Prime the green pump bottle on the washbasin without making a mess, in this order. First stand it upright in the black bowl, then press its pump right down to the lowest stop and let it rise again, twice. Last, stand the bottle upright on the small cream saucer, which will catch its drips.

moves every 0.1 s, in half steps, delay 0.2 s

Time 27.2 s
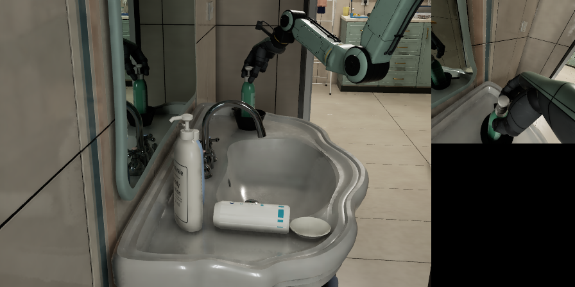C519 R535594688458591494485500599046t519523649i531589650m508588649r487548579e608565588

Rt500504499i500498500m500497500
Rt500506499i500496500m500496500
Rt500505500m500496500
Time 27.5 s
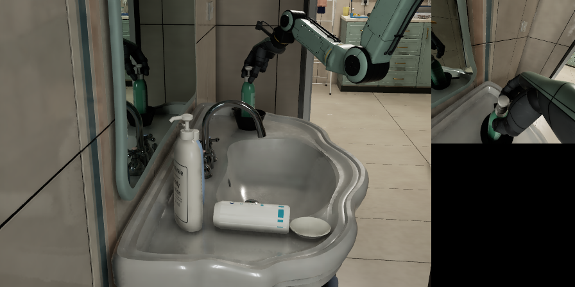C519 R535594687458591494485500599046t519523649i531589650m508588649r487548579e608565588

Rt500503500i500496500m500496500
Rt500503500i500496500m500496500
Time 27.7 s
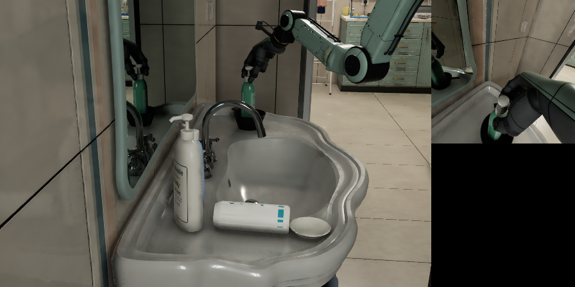C519 R535594687458591494485500599039t519527648i531586650m508585649r487548579e608565588

Rt500503500i500496500m500496500
Rt500503500i500496500m500496500
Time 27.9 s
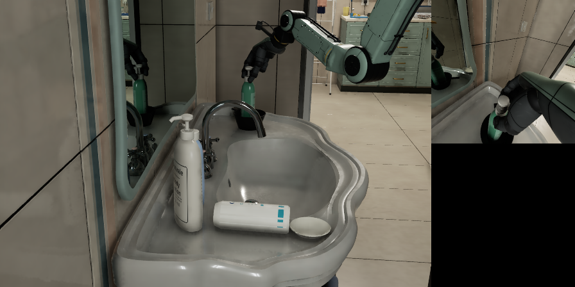C519 R535594688458591494485500599036t519529648i531584650m508584649r487548579e608565588

Rt500503500i500496500m500496500
Rt500504500i500496500m500496500
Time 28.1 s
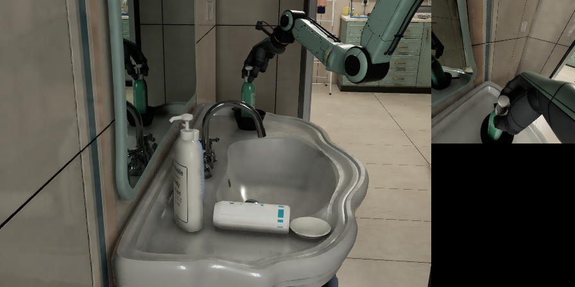C519 R535594687458591494485500599031t520531648i531581650m508580649r487548579e608565588

Ri500496500m500496500
Rt500499500i500496500m500501500
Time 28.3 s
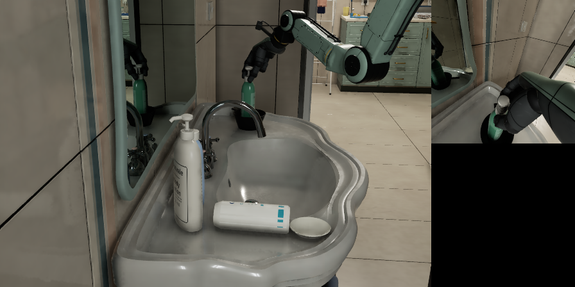C519 R535594687458591494485500599028t520532648i531579650m508578649r487548579e608565588

Rt500501500i500501500m501500500
Rt500507499i500499500m500497499r500501499
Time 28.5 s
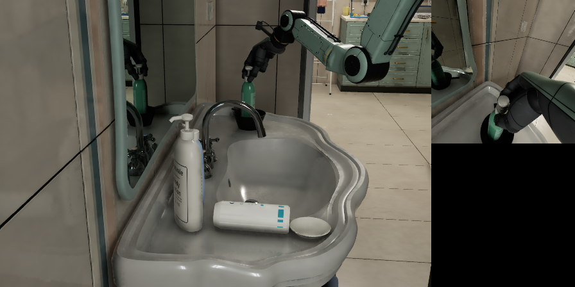C519 R535594688458591494485500599025t520533649i531577650m508577650r487548579e608565588

Rt501512497i499497499m500495498r500500496
Rm500495498
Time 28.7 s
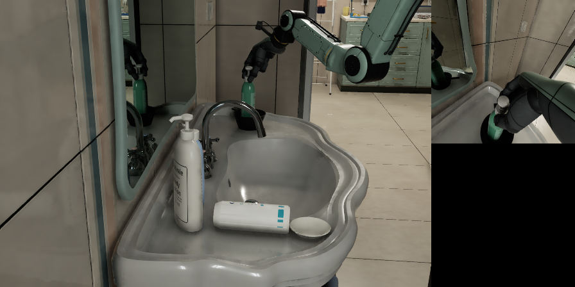C519 R535594687458591494485500599024t520534649i531577650m508577650r487548579e608565588

Rt501510497i499494498m500493498r500500496
Rr500500497
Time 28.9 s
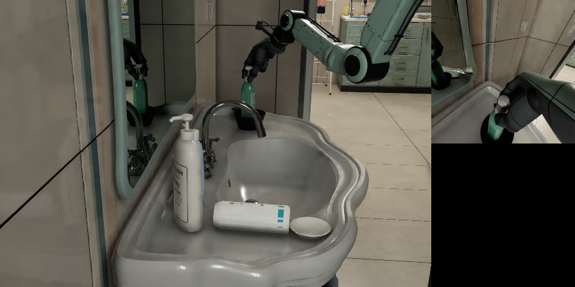C519 R535594687458591494485500599022t520535648i531577650m508577650r487548577e608565588

Rr500500497
R500498500t501511498r500501497
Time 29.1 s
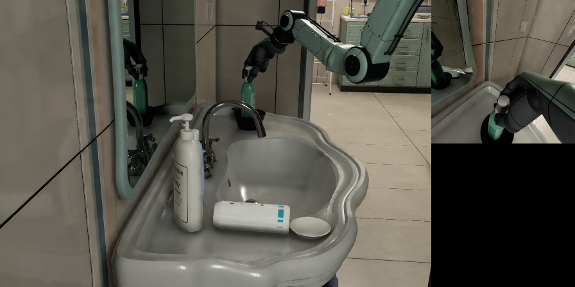C519 R535594687458591494485500599022t520535648i531576649m508576650r487548574e608565588

R500496500
R500486500r500501497
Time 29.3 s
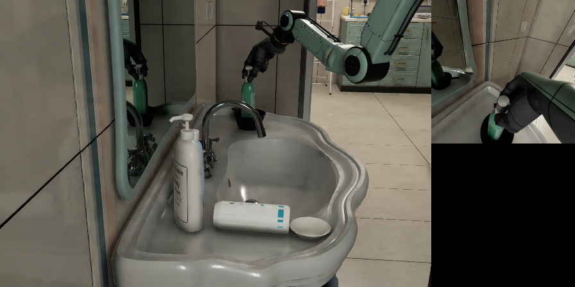C519 R535594688458591494485500599022t520535648i531576649m508576650r487548573e608565588

R500470500t501512497r500501497
R500450500t501513497
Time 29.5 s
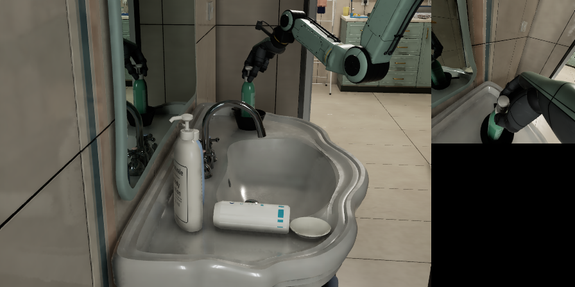C519 R535593687458591494485500599022t520535649i531576649m508576650r486549571e607565588

R500430500t501515496i499494498m499493497r500501498
R502426500m499492497r500502499
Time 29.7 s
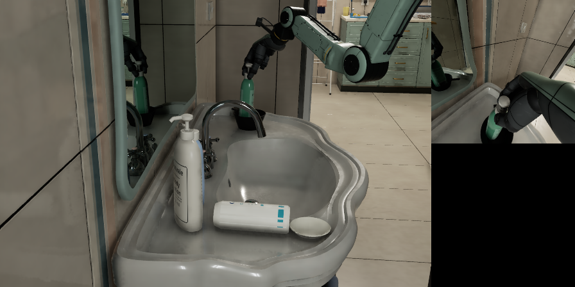C519 R535588687458591494485500599022t520535649i531576649m508576650r486550569e607564589

R502440500
R500462500
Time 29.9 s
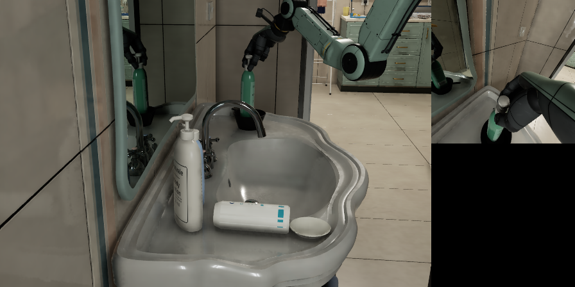C519 R535581688458591494485500599022t519535649i531576649m508576650r486551568e606564591

R500482500
hold
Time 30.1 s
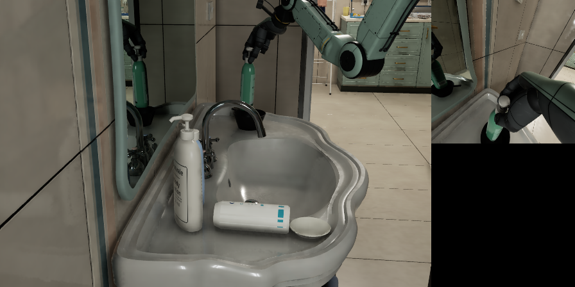C519 R535576688458591494485500599022t519535649i531576649m508576650r486552568e605562593

hold
R506494476500492500500
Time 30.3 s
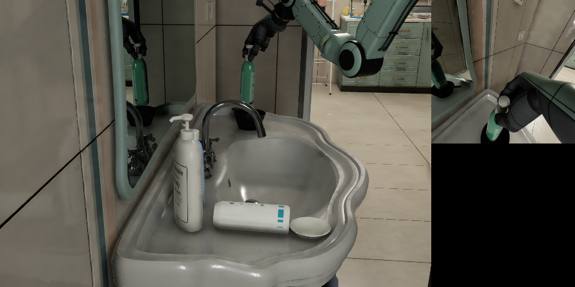C519 R535575688458591494485500599022t519535649i531576649m508576650r486552568e605562593

R512488451500482500500
R516484425500474500500
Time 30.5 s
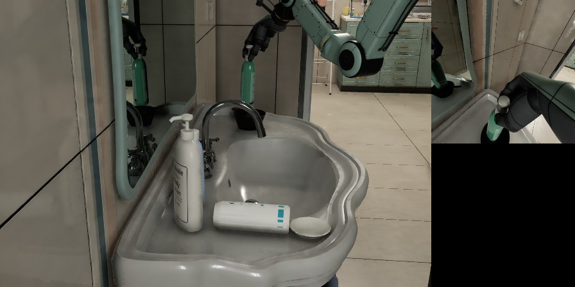C519 R536575687458591493484500599022t519535649i531576649m508576650r486552568e605562593

R520482409500468500500
R520484399500464500500
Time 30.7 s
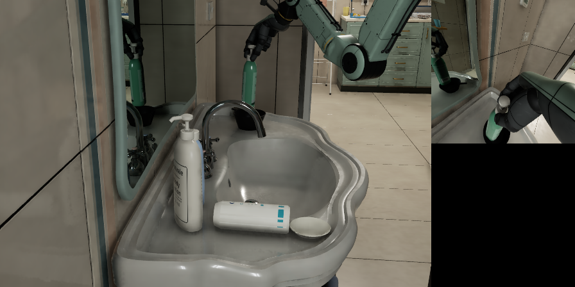C519 R538573678460591489474500596022t519535649i531576649m508576650r486552568e608565589

R520488399498464500500
R521492397498462498500
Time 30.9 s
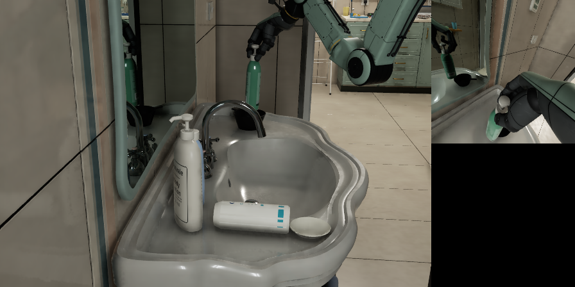C519 R540572669461591486465499593021t519535649i531576649m508576650r486552568e609566586

R521492397498462498500
R521494395498462500500
